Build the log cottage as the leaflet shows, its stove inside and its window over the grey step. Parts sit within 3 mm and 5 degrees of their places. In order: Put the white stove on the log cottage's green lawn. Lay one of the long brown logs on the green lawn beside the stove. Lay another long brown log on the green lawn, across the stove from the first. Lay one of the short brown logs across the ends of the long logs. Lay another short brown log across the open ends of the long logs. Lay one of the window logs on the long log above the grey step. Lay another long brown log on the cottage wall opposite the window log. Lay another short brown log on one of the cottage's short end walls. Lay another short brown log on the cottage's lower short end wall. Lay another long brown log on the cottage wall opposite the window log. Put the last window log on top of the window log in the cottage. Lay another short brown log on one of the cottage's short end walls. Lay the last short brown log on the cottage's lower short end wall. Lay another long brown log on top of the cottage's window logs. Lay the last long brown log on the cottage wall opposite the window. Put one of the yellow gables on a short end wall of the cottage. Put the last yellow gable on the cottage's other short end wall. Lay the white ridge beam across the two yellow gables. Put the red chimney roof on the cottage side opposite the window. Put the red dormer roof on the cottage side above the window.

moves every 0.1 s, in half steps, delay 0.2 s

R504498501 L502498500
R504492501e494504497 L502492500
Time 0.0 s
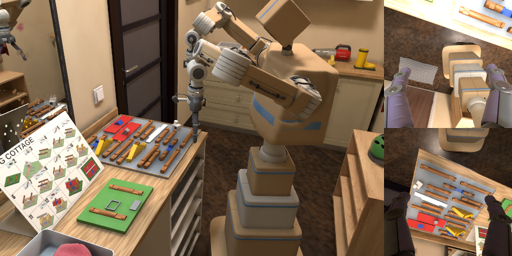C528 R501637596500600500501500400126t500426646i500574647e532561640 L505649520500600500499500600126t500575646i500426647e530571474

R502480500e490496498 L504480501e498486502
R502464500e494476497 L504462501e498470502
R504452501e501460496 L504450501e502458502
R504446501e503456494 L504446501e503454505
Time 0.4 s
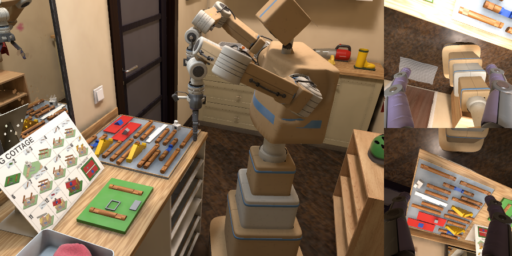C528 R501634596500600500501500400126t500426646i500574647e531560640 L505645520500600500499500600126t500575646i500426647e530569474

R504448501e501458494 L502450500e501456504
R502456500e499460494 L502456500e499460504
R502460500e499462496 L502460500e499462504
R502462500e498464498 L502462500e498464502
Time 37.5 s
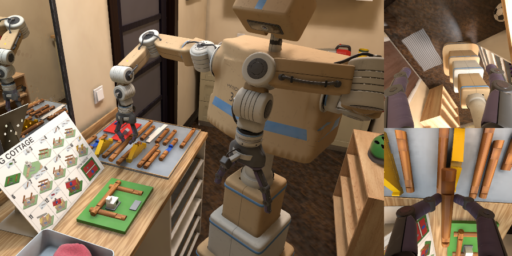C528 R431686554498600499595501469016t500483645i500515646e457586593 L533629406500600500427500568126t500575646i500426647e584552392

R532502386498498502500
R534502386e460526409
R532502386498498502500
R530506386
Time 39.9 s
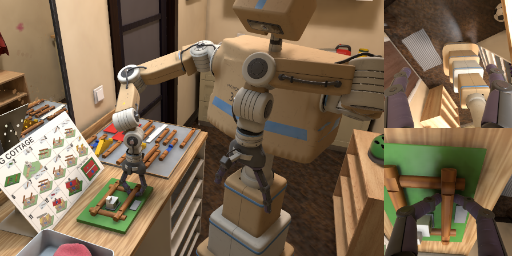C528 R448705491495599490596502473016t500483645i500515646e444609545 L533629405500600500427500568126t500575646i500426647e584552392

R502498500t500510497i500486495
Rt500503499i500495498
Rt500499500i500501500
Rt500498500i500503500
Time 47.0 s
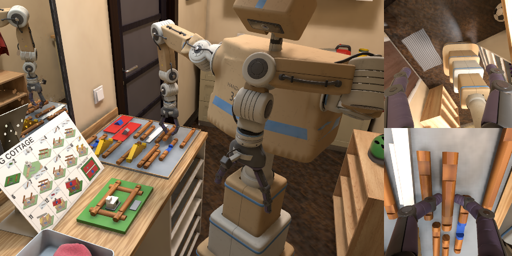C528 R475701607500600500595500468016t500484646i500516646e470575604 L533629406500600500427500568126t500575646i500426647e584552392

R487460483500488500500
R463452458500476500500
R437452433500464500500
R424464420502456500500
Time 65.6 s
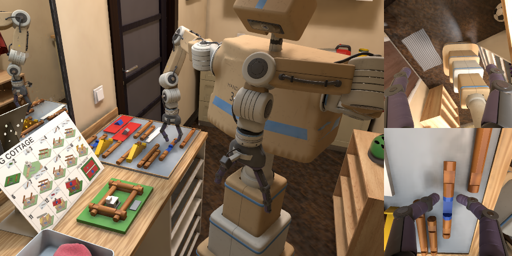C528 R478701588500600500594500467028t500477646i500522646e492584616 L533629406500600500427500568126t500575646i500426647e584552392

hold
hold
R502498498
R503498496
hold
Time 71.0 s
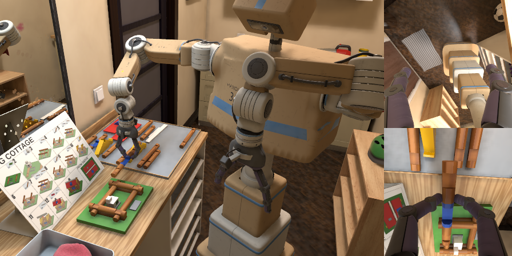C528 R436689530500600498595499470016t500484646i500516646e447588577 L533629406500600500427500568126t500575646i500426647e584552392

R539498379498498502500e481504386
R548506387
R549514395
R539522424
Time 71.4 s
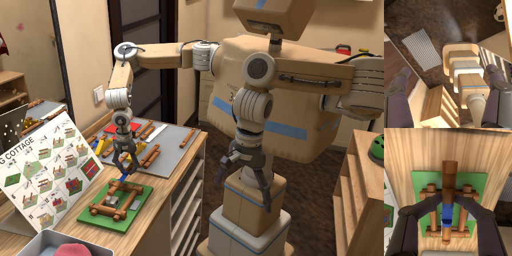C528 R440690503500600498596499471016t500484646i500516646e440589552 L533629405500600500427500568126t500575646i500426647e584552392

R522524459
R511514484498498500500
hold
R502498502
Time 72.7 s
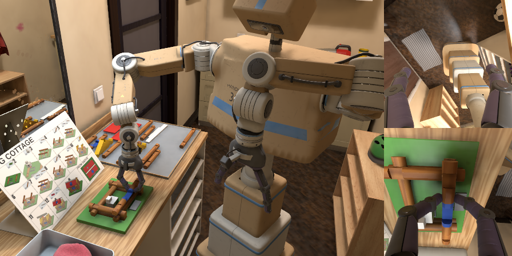C528 R447697489498600494596500472016t500484646i500516646e441595537 L533629406500600500427500568126t500575646i500426647e584552392

R502504500
hold
hold
hold
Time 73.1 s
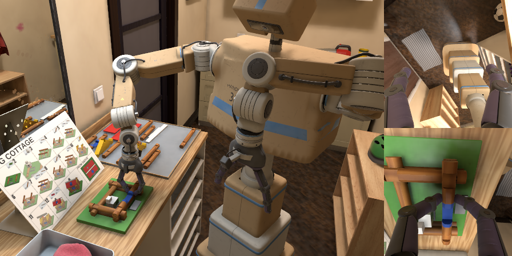C528 R447700489499600493596499472016t500484646i500516646e441597536 L533629405500600500427500568126t500575646i500426647e584552392

hold
Rt500507497i500490496
Rt500499500i500499500
Rt500498500i500502500
Rt500496500i500504500
Rt500496500i500504500
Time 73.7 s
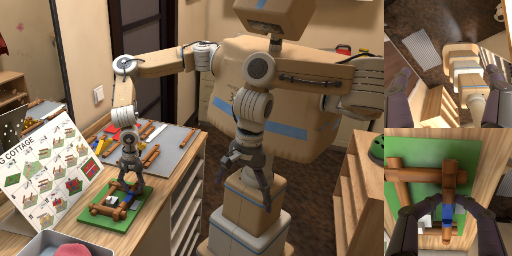C528 R447700489498600493596500472017t500483646i500517646e441597537 L533629405500600500427500568126t500575646i500426647e584552392

hold
Rt500498500
hold
R504494501t500499500
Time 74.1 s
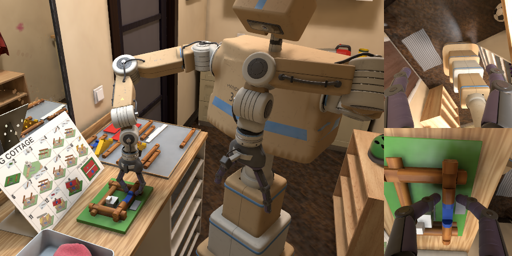C528 R446700489498600493596500472027t500478646i500522646e441597537 L533629406500600500427500568126t500575646i500426647e584552392

R504490501
R502480500t500499500
R502468500i500501500
R502470500
R502484500
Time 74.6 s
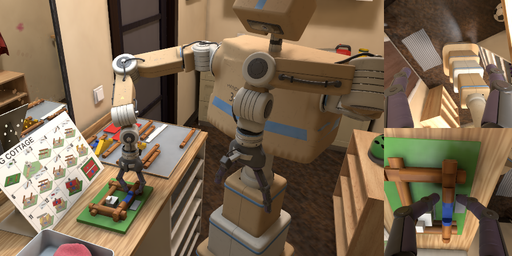C528 R447698489498600493596500472028t500477646i500522646e441596537 L533629406500600500427500568126t500575646i500426647e584552392

hold
hold
hold
hold
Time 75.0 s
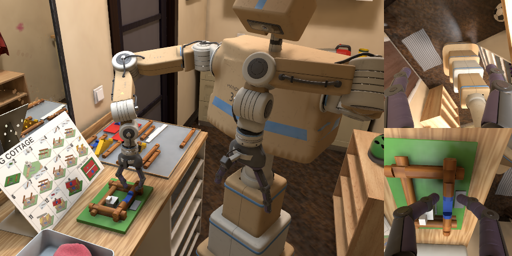C528 R446694489498600493596500472029t500477646i500523646e441594538 L533629406500600500427500568126t500575646i500426647e584552392

R504496501
R506496501
hold
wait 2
L504500501
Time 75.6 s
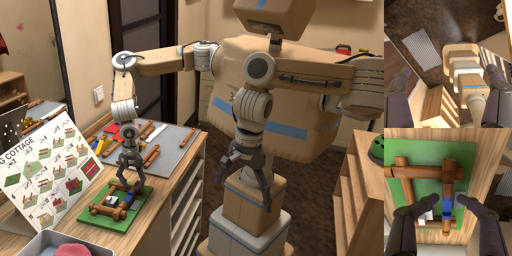C528 R447694489498600493596500472029t500477646i500523646e441594538 L533629406500600500427500568126t500575646i500426647e584552392

R502496500e499498494 L504506501e496510499
Re499502496 L504516501e496520501
Re498510500 L504524501e496528501
Re498514502 L504528501e498532502
R502494500e498516502 L504530501e498536502
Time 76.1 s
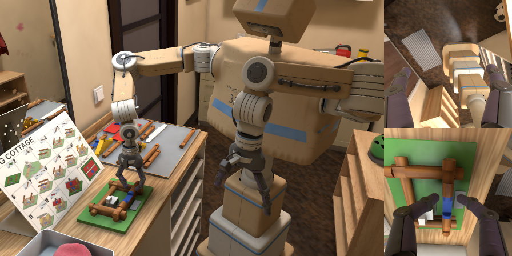C528 R447694489498600493596500472029t500477646i500523646e440594538 L533632405500600500427500568126t500575646i500426647e584554392

Re497518504 L504534501e496538499
Re498518502 L502534500e496538499
Re498516500 L502530500e496534501
R502498500e498516498 L504526501e496530501
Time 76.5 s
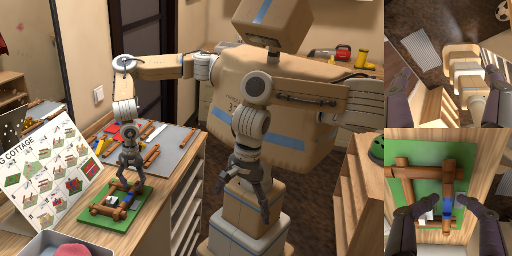C528 R447694489498600493596500472029t500477646i500523646e440597540 L533639405500600500427500568126t500575646i500426647e584561392

R502498500e499510496 L504518501e498522500
Re499508496 L504510501e498514500
hold
hold
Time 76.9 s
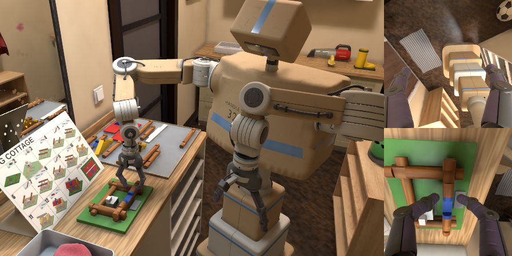C528 R447694489498600493596500472029t500477646i500523646e439600541 L533645405500600500427500568126t500575646i500426647e584567392

hold
hold
R502484513t500501500i500498500
R502470533t500505499i500492498
R501468569502500500500t500503499i500496499
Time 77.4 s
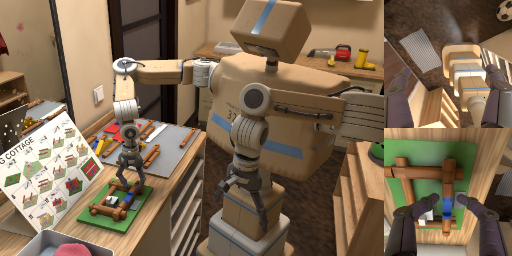C528 R447694489499600493596500472029t500477646i500523646e439600541 L533645405500600500427500568126t500575646i500426647e584568392

R499474602t500508498i500489497
R498486620502502498500t500498501i500503501
R499496624
R499500620
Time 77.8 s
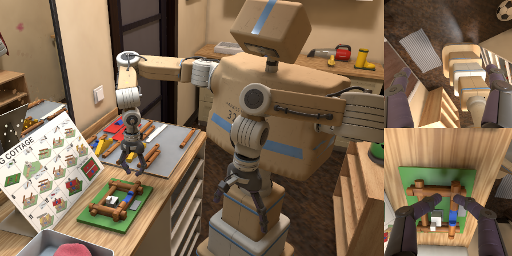C528 R446688506498600493596500472016t500483644i500515645e440598556 L533645405500600500427500568126t500575646i500426647e584568392

R499498620504500501500
R499498622
R499498624
R499500622502502498500
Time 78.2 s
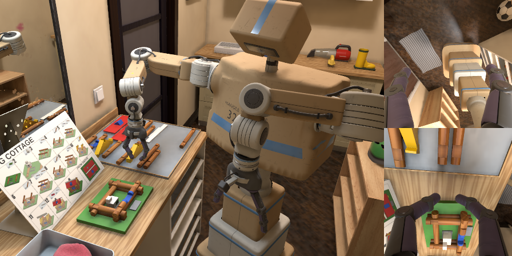C528 R445688533498600495596500471025t500479646i500520646e449600583 L533645406500600500427500568126t500575646i500426647e584568391

R499500620e580502572
R499500624504500499500e578478560 Le496502501
R499498624504500501500e569454544 Le496502501
R497498624e561452532
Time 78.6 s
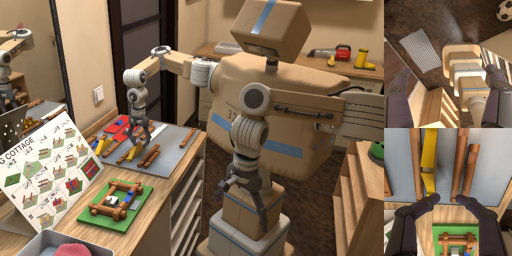C528 R444689560500600495595499470025t500479646i500520646e468603604 L533645406500600500427500568126t500575646i500426647e584568391

R495498621504500501500e554468527
R497498624e547484519
R499498620
R499498622504502501500
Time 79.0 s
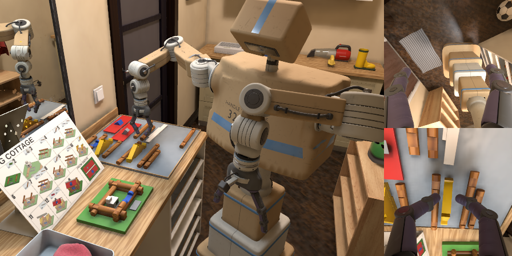C528 R443689587500600497595499470026t500478646i500521646e482594612 L533645406500600500427500568126t500575646i500426647e584568391

R499500624
R499502622
R499508622
R498526607504502501500
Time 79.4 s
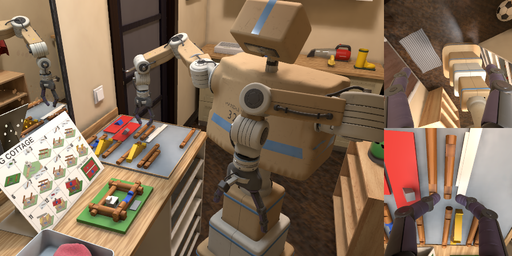C528 R442690614500600498595499469026t500478646i500521646e488592614 L533645406500600500427500568126t500575646i500426647e584568391

R498544593
R498546563
R499538528
R501522506
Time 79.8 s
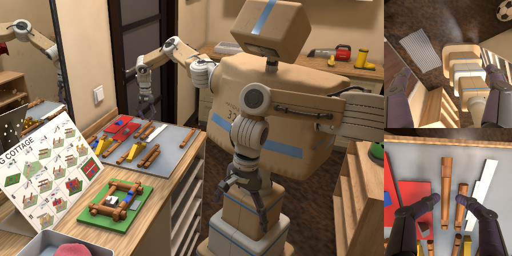C528 R441697636501600499595499468026t500478646i500521646e482595612 L533645406500600500427500568126t500575646i500426647e584568391

hold
hold
hold
hold
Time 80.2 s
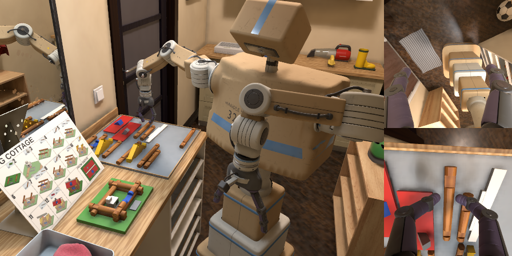C528 R441701638500600500595500468026t500478646i500521646e479599611 L533645405500600500427500568126t500575646i500426647e584568391

hold
hold
R502496498
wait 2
R506508499
R508518500
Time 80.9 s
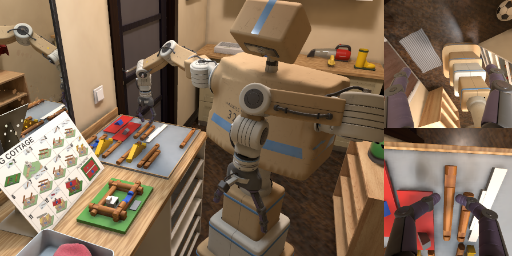C528 R441701638500600500595500468026t500478646i500521646e479599611 L533645406500600500427500568126t500575646i500426647e584568391

R506520501
R504516501
R502512498
R502506498
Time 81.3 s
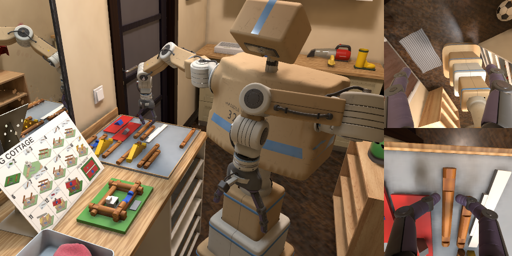C528 R442705638500600500595500468026t500478646i500521646e479601610 L533645406500600500427500568126t500575646i500426647e584568391

R502502498
hold
hold
hold
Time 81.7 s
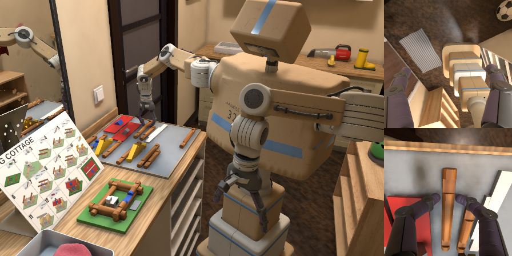C528 R441707638500600500595500468026t500478646i500521646e478603610 L533645406500600500427500568126t500575646i500426647e584568391

Rt500505500i500496500
hold
Rt500505500i500496500
Rt500501500i500499500
R504496501t500505498i500493498
Rt500511496i500485494
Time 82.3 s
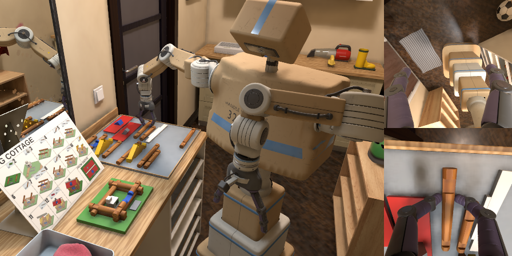C528 R441707638500600500595500468019t500482646i500518647e478603610 L533645406500600500427500568126t500575646i500426647e584568391

Rt500515494i500479491
hold
Ri500479491
R502492498
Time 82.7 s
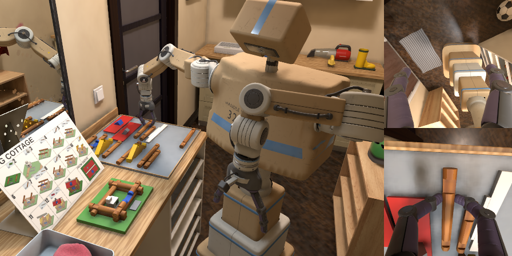C528 R442707638500600500595500468016t500484646i500517646e478603610 L533645406500600500427500568126t500575646i500426647e584568391

R502484498
R502474500e507494505
R502464500e511486506 Le498498502
R502466498
R504480499
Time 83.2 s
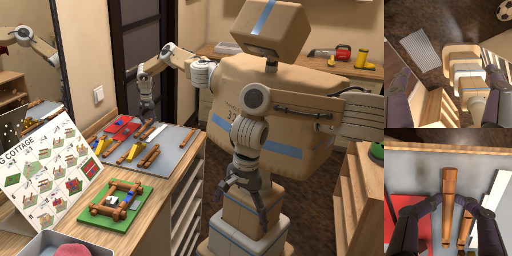C528 R441704638500600500595500468016t500484646i500517646e479602611 L533645405500600500427500568126t500575646i500426647e584569392

R502496498500500500500 L504502501
hold
hold
R502476492
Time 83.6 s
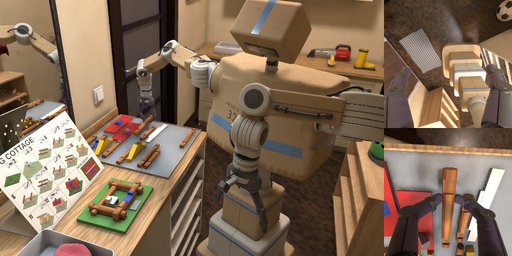C528 R441701638500600500595500468016t500484646i500517646e480599611 L533645406500600500427500568126t500575646i500426647e584568391

R502456478
R498448445
R493450407498500502500
R489466386
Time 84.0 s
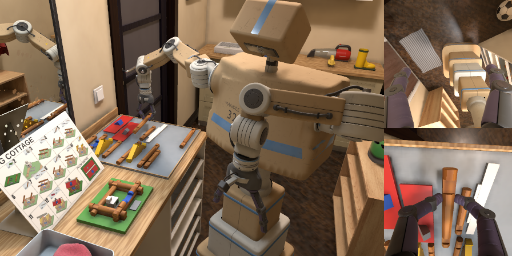C528 R441695635500600500595500468016t500484646i500517646e482596612 L533645406500600500427500568126t500575646i500426647e584568391

R487484375498498502500
R488494371e483512495
R488496371e469520490
R487496375496498499500e460520486
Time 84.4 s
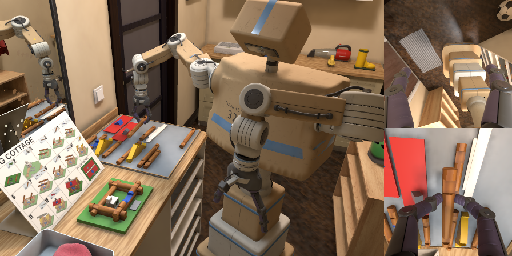C528 R438689610498600500595502469016t500484646i500517646e486591613 L533645406500600500427500568126t500575646i500426647e584568392

R488498373
R489498376
R489496374498500502500
R488496371
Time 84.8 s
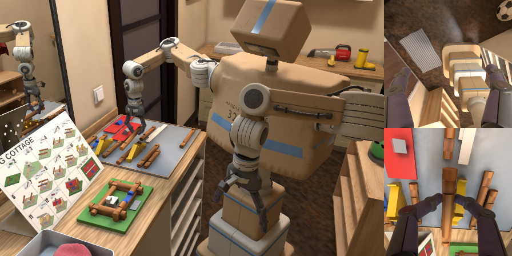C528 R435689582498600499595501470016t500484646i500517646e478595610 L533645406500600500427500568126t500575646i500426647e584568391

R489496376498498502500
R488496373
R488496371496498499500
R488498373
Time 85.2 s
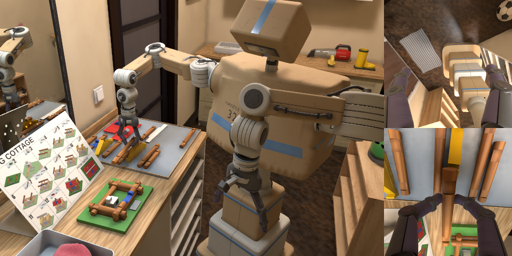C528 R432689554497600498596502471016t500484646i500517646e462599599 L533645406500600500427500568126t500575646i500426647e584568391

R490496372498498502500
R490496372e445510392
R489500376498498502500e453494383
R486506379e465494383
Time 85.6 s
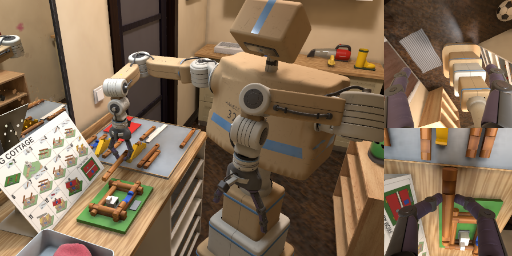C528 R429689526497600497596502472016t500484646i500517646e447604579 L533645406500600500427500568126t500575646i500426647e584568391

R489514388e477502386
R493522419497500504500
R498524455
R501516484
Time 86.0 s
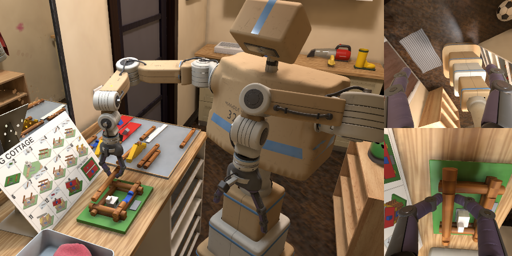C528 R426692501497600496596502472016t500484646i500517646e440603554 L533645405500600500427500568126t500575646i500426647e584568391

hold
hold
hold
hold
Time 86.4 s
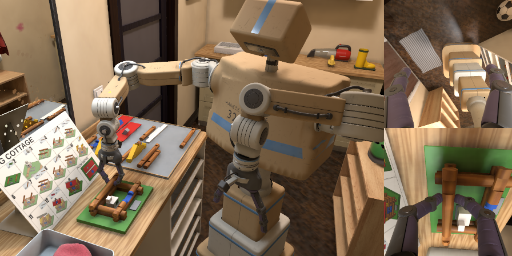C528 R426695497496600496596502472016t500484646i500517646e439605548 L533645406500600500427500568126t500575646i500426647e584568391

hold
R504496503
hold
R504496501502500500500
R504496501
hold
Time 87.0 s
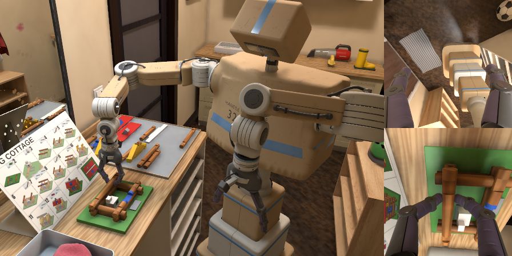C528 R426695497496600495596503472016t500484646i500517646e439605549 L533645406500600500427500568126t500575646i500426647e584568391

hold
R504500503494500501500
R504506503489500502500
R502510502
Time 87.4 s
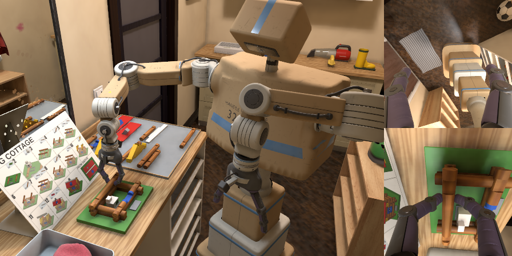C528 R426695497496600496596503472016t500484646i500517646e439605548 L533645406500600500427500568126t500575646i500426647e584568391

R502512500
R504510501
R504510501
hold
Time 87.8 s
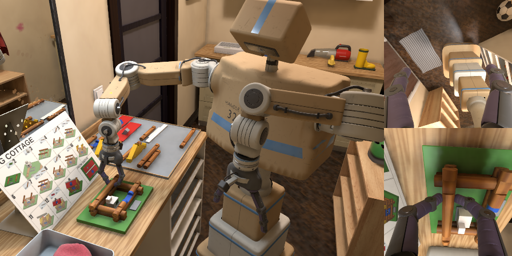C528 R426698498495600492596502472016t500484646i500517646e440607551 L533645406500600500427500568126t500575646i500426647e584568391

R502498500
hold
hold
Rt500511496i500485495
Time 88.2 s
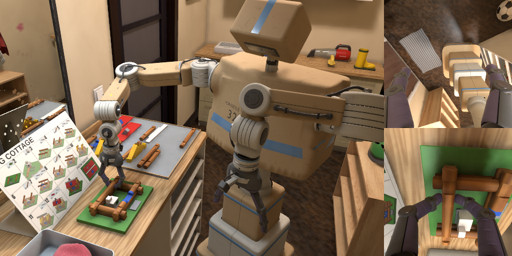C528 R426700498495600492596502472016t500484646i500517646e440608551 L533645406500600500427500568126t500575646i500426647e584568391

Rt500504499i500495499
Rt500499500i500501500
Rt500497500i500503500
Rt500495500i500504500
hold
Rt500497500
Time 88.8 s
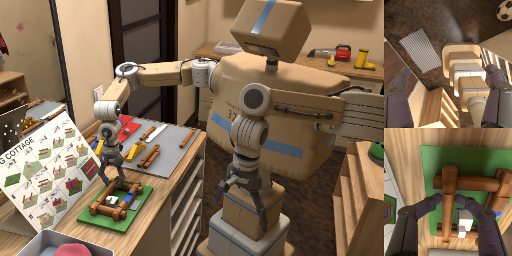C528 R426700498495600492596502472020t500482646i500519646e440608551 L533645406500600500427500568126t500575646i500426647e584568391

Rt500498500
Ri500501500
R504492501
R504484501
R502472500
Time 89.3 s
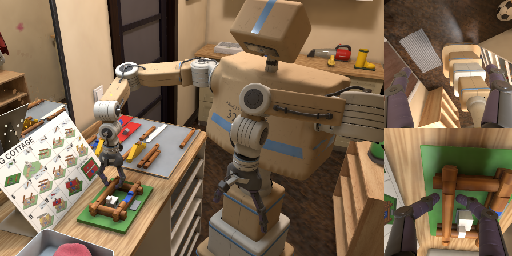C528 R426700498495600492596502472028t500477646i500522646e440608551 L533645406500600500427500568126t500575646i500426647e584568391

R501464506
R497458536505500497500
R492458572511500496500e502470533
R489472600513502494500e507470548
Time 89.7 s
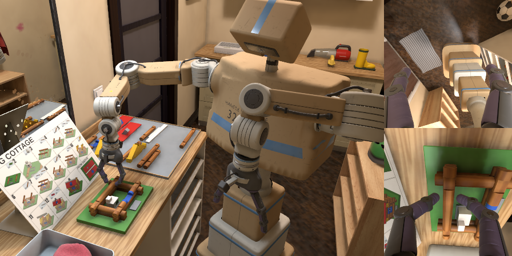C528 R426695498495600491596502472029t500477646i500522646e440606553 L533645406500600500427500568126t500575646i500426647e584568391

R486490613515502495500e512480553
R485502621518502493500e513490547
R485506619518502493500e513496541
R485506621517502495500
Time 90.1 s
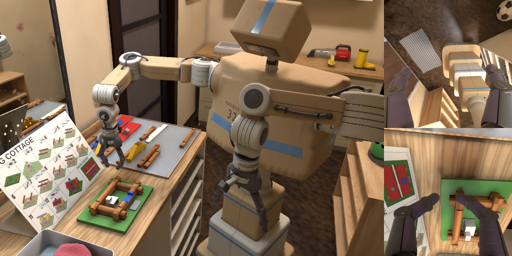C528 R423690519499600500596501472029t500477646i500522646e442600564 L533645406500600500427500568126t500575646i500426647e584568391

R485506623517502495500
R485506623517502495500
R485506619517502495500
R485506621519502496500
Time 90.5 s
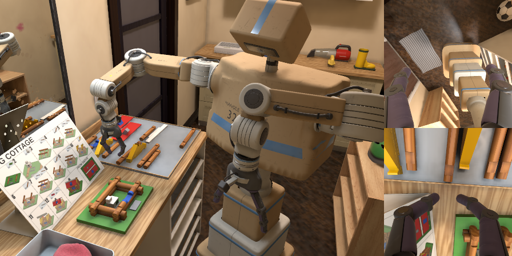C528 R419692545504599512595500470029t500477646i500522646e445600575 L533645406500600500427500568126t500575646i500426647e584568391

R485508621519502496500
R486516615517502495500
R487524610515502497500
R490528573511500498500
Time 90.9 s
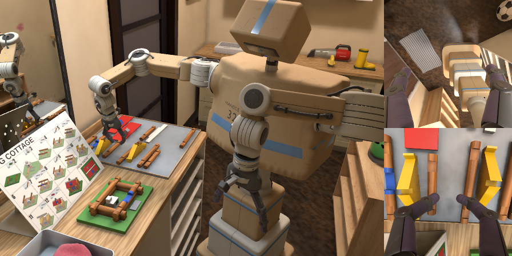C528 R415694572509597524595499469029t500477646i500522646e448602580 L533645406500600500427500568126t500575646i500426647e584568391

R494528540508500502500
R499516516
R501504504
hold
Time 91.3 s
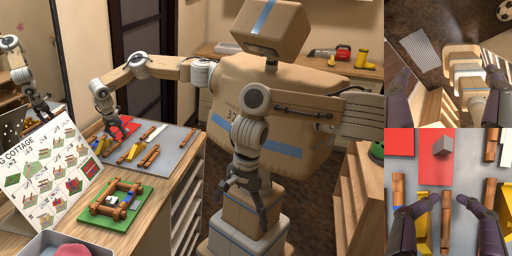C528 R413700589512594532595499468029t500477646i500522646e447605579 L533645406500600500427500568126t500575646i500426647e584568391

hold
hold
hold
hold
R503496496
